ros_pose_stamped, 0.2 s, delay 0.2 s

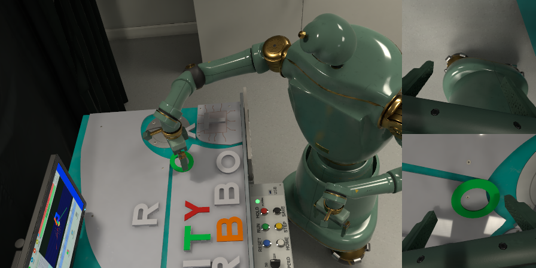R 576 -310 862, 0 0 -100, -36 -93 0, 110. L 282 146 537, 0 0 -100, 0 -100 0, 110. Camera 1076 525 2056, -39 -53 -75, -71 69 -12
right_pose: {position: {x: 0.5758, y: -0.3098, z: 0.8617}, orientation: {x: -0.983, y: 0.181, z: 0.001, w: 0.001}}
right_gripper: {position: 0.1100}
left_pose: {position: {x: 0.2824, y: 0.1459, z: 0.5370}, orientation: {x: 1.000, y: 0.000, z: -0.001, w: 0.000}}
left_gripper: {position: 0.1100}

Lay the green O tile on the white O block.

right_pose: {position: {x: 0.5747, y: -0.3180, z: 0.8624}, orientation: {x: -0.993, y: 0.117, z: 0.002, w: 0.001}}
left_pose: {position: {x: 0.2825, y: 0.1459, z: 0.5368}, orientation: {x: 1.000, y: 0.000, z: -0.002, w: 0.000}}
